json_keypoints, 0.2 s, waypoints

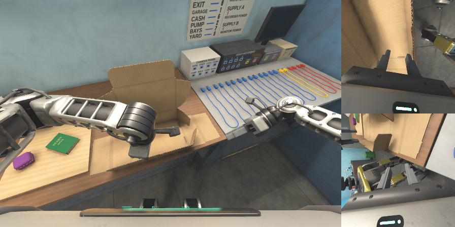R 336 -241 69, -16 75 -65, 57 -46 -68, 37. L 282 88 102, 18 12 -98, -98 13 -16, 42. Base. Head 0 52. Camera 115 0 497, 62 0 -79, 0 -100 0
{"right": {"points": [355.7, -330.7, 146.3, 320.0, -228.0, 88.0, 352.2, -254.4, 49.5]}, "left": {"points": [260.8, 73.6, 219.7, 252.0, 91.8, 97.4, 312.6, 84.0, 107.5]}, "base": [0.0, 0.0, 0.000], "head": [-0.002, 0.906]}

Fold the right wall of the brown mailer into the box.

{"right": {"points": [352.2, -341.8, 138.1, 319.4, -235.9, 83.2, 346.7, -266.7, 40.0]}, "left": {"points": [248.0, 69.4, 221.5, 238.8, 84.1, 98.8, 299.8, 85.6, 110.1]}, "base": [0.0, -0.1, 0.000]}
